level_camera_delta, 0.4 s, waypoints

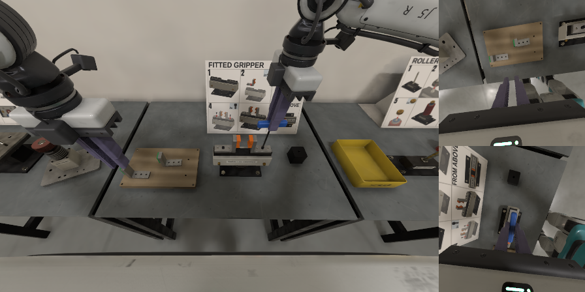R 149 287 305, 0 100 0, 8 0 -100, 15. L -247 305 188, 0 100 0, 100 0 -1, 16. Base. Head 0 52. Camera 1362, 0 79 62, 100 0 0

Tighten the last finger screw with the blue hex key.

R500500499500397499491 L500499500 B500500500 E500499
